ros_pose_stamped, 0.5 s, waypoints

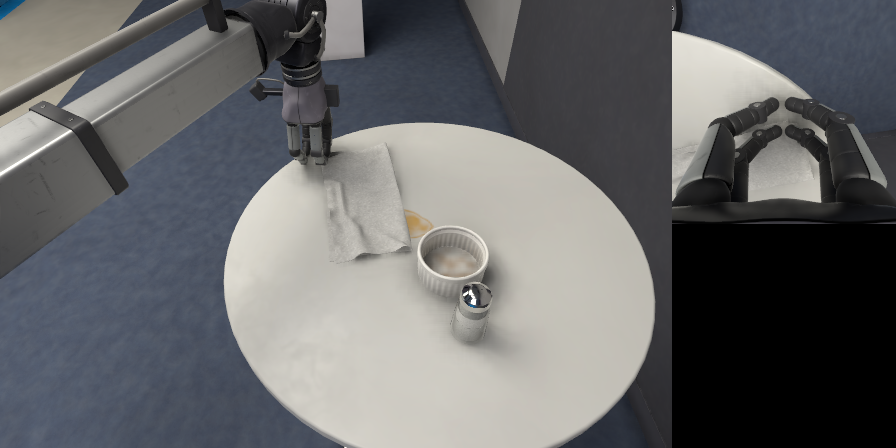R 532 747 16, -2 0 -100, 16 99 0, 5, tips 18 -12 145, 18 9 145, -18 8 144, -18 -10 144. Camera 629 147 492, -9 67 -74, 99 2 -10
pose: {position: {x: 0.5316, y: 0.7470, z: 0.0155}, orientation: {x: -0.082, y: -0.997, z: -0.002, w: 0.008}}
gripper: {position: 0.0054}
thumb: {thumb_x: 0.0184, thumb_y: -0.0124, thumb_z: 0.1449}
index: {index_x: 0.0184, index_y: 0.0090, index_z: 0.1445}
middle: {middle_x: -0.0184, middle_y: 0.0083, middle_z: 0.1444}
ring: {ring_x: -0.0184, ring_y: -0.0103, ring_z: 0.1443}

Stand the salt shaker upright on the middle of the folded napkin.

pose: {position: {x: 0.5316, y: 0.7469, z: 0.0654}, orientation: {x: -0.082, y: -0.997, z: -0.002, w: 0.008}}
gripper: {position: 0.0128}
thumb: {thumb_x: 0.0184, thumb_y: -0.0146, thumb_z: 0.1465}
index: {index_x: 0.0184, index_y: 0.0142, index_z: 0.1470}
middle: {middle_x: -0.0184, middle_y: 0.0146, middle_z: 0.1468}
ring: {ring_x: -0.0184, ring_y: -0.0144, ring_z: 0.1468}
